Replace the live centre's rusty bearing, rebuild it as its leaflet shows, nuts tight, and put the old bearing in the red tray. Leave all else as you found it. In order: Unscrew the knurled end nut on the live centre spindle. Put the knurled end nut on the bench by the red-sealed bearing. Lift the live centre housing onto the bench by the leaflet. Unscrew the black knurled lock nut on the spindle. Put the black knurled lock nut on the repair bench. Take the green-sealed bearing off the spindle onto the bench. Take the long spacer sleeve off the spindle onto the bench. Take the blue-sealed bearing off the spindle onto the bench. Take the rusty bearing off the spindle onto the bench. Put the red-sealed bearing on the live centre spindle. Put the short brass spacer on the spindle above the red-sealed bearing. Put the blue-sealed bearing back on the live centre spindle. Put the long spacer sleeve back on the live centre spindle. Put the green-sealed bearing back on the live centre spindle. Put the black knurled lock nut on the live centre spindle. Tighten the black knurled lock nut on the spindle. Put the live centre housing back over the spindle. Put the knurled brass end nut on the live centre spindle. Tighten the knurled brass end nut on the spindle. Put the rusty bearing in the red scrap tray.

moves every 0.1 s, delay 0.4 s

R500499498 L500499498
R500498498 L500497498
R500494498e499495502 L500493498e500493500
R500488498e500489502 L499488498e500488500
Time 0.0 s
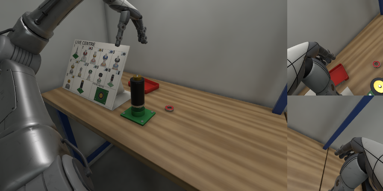C529 R599523323500600500575500566104t509490633i525612635m507613635r489613631e618504233 L491519391500600500425501434104t509510633i525388635m507387635r489387631e410524344 E548529

R500482498e500483502 L499482498e500483500
R499478498e499480502 L499478498e500478499
R500473499e498477502 L500473498e501472497
R500472499e498476502 L500472498e501470497
R500473498e499477502 L500473498e501472498
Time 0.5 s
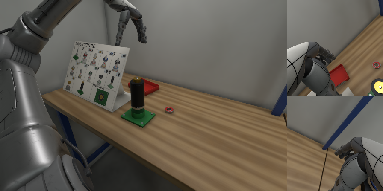C529 R599523323500600500575500566104t509490633i525612635m507613635r489613631e618503233 L490519391500600500425500434104t509510633i525388635m507387635r489387631e410524344 E548529

R499476498e500478502 L500475498e500475499
R500476498e499478502 L500476498e500475499
R500478498e500479501 L500477499e500477500
R500478498e500479501 L500477498e500477500
R500477498e500478502 L500476498e500476500
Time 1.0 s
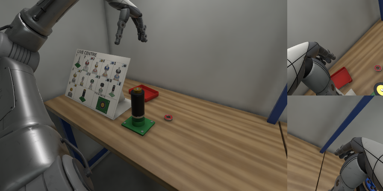C529 R599521323500600500575500566104t509490633i525612635m507613635r489613631e617503234 L491518391501600500425501434104t509510633i525388635m507387635r489387631e410522343 E548529

R500476498e499478502 L499477498e500476499
R500476498e499479502 L499476498e500476499
R499477498e499479502 L500477498e500476499
R499477499e499479502 L500476498e500476499
R500478498e500479502 L500478498e500478500
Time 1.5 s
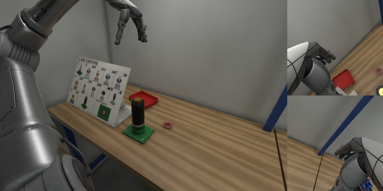C529 R599521323500600500575500566104t509490633i525612635m507613635r489613631e617503233 L491518391501600500425501434104t509510633i525388635m507387635r489387631e410522343 E548529

R500478498e500479501 L500478498e500478500
R500477498e500478501 L500476498e500476499
R500477498e499479502 L500476497e500476499
R500478498e500480502 L499478498e500478499
R500481498e500481502 L499480498e500480500
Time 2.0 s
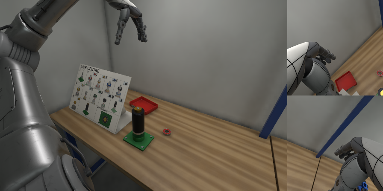C529 R599521323500600500575500566104t509490633i525612635m507613635r489613631e617503233 L491518391501600500425500434104t509510633i525388635m507387635r489387631e410522343 E548529

R500484498e502483502 L500484498e499484502
R500489498e502488502 L500489498e500489502
hold
hold
hold
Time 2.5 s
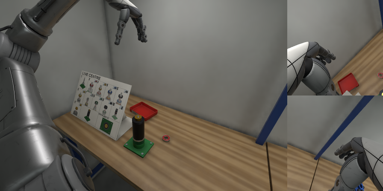C529 R599522323500600500575500566104t509490633i525612635m507613635r489613631e618503233 L491519391500600500425500434104t509510633i525388635m507387635r489387631e410524344 E548529

hold
hold
B500501503
B499502511
B497504522
B495506535
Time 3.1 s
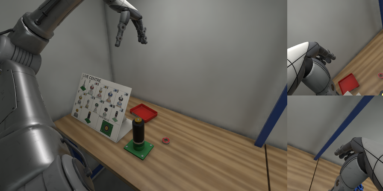C529 R599523323500600500575500566104t509490633i525612635m507613635r489613631e618504233 L491520391500600500425500434104t509510633i525388635m507387635r489387631e410525344 E548529

B494509547
B493511557
B491512565
B490513572
L500498496 B490514578
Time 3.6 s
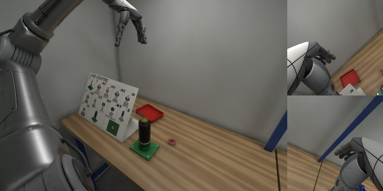C529 R598523323500600500575500566104t509490633i525612635m507613635r489613631e616504236 L490520392500600500425500434104t509510633i525388635m507387635r489387631e406525343 E548529

B490514581
B489515582
B489515581
B489514578
B490513574
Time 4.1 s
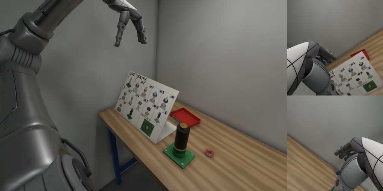C529 R599523323500600500575500566104t509490633i525612635m507613635r489613631e616504237 L490520391501600500425500434104t509510633i525388635m507387635r489387631e405525342 E548529

B491512566
B493511558
B494509548
B496507537
R501499498 B497504524
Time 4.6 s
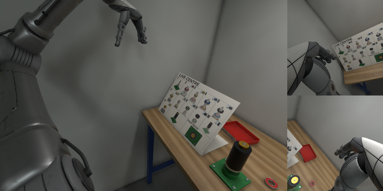C529 R599523323500600500575500566104t509490633i525612635m507613635r489613631e617504236 L491520391501600500425501434104t509510633i525388635m507387635r489387631e407524342 E548529

B498502512
hold
hold
hold
hold
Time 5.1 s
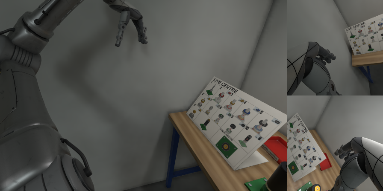C529 R599523323500600500575500566104t509490633i525612635m507613635r489613631e618504233 L491520391501600500425501434104t509510633i525388635m507387635r489387631e411524344 E548529

hold
hold
hold
hold
hold
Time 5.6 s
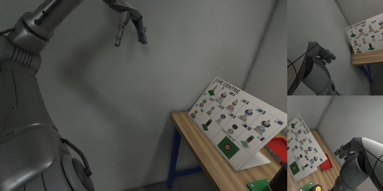C529 R599523323500600500575500566104t509490633i525612635m507613635r489613631e618504233 L490520391500600500425500434104t509510633i525388635m507387635r489387631e410525344 E548529

hold
E496501
E478504
E449509
E414516
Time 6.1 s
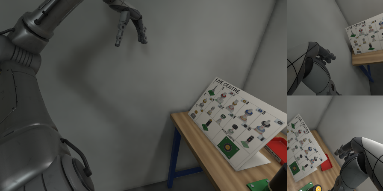C529 R599523323500600500575500566104t509490633i525612635m507613635r489613631e618504233 L491520391500600500425500434104t509510633i525388635m507387635r489387631e410524344 E548529

E383522
E361526
E349528
E349528
E362525
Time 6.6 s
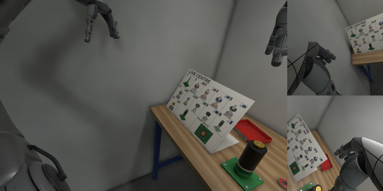C532 R568522347500600500553500585104t509490633i525612635m507613635r489613631e611502266 L445518382500600500447500415104t509510633i525388635m507387635r489387631e381523314 E532532

E385521
E418515
hold
hold
hold
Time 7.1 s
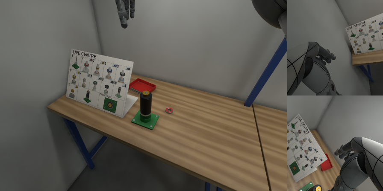C539 R469519361500600500482500598104t509490633i525612635m507613635r489613631e556499331 L355515303500600500518500402104t509510633i525388635m507387635r489387631e354520210 E489540

hold
hold
hold
hold
hold
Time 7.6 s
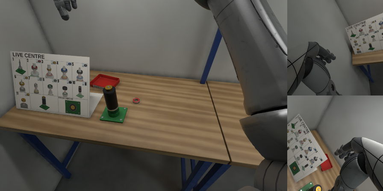C541 R448518354500600500466500594104t509490633i525612635m507613635r489613631e538499339 L345515279500600501534500406104t509510633i525388635m507387635r489387631e359520187 E480541

Ri498500500m499486499r500495501
Ri495500500m498458489r499471498
Ri493500500m499441463r499437474
Ri494500499m501454449r500440447
Rm501480460r506467450
Rm501496482r502494469
Rm501499495r500500490
Rr500500495
hold
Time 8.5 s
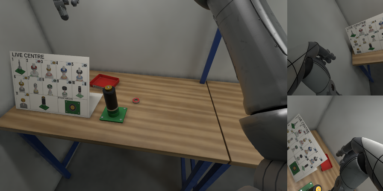C541 R448518354500600500466500594073t509490633i517609635m506549590r490545591e538499339 L345515279500600500534500406104t509510633i525388635m507387635r489387631e359520187 E480541

R500500498499499501500
R497501496498499503500
R494503492496498505500e500502501
R490505489494496507500e502502501
R487505485492495509500e503504503
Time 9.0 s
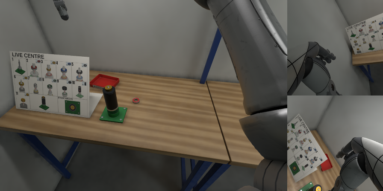C541 R448518354500600500466500594071t509490633i517608636m507547580r490543572e538499339 L345515279500600501534500406104t509510633i525388635m507387635r489387631e359520187 E480541

R484505481489495512500e503506504
R482505477486495515500e505507505
R480503474482496517500e506509506
R478499470478496519500e506509506
R478494467475497521500e507510506
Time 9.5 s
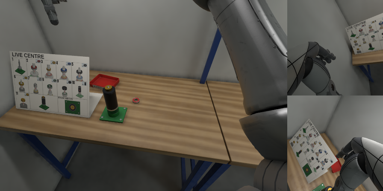C541 R441521347487598488459506591071t509490633i517608636m507547580r490543572e540500340 L345515279500600501534500406104t509510633i525388635m507387635r489387631e359520187 E480541

R478488467471499522500e509512507
R480480468467501523500e510513508
R481472473462504525500e511514508
R483464482458507525500e512516508
R486458496454511525500e512517508
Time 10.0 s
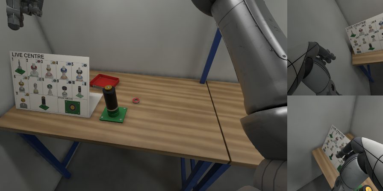C541 R428519330459577452449525582071t509490633i517608636m507547580r490543572e544504342 L345515279500600500534500406104t509510633i525388635m507387635r489387631e359519187 E480541

R490454512451514524500e513517508
R494455531447518523500e514518508
R498459550442522521500e513517507
R501470564434524518500e511515506
R502483564427523514500
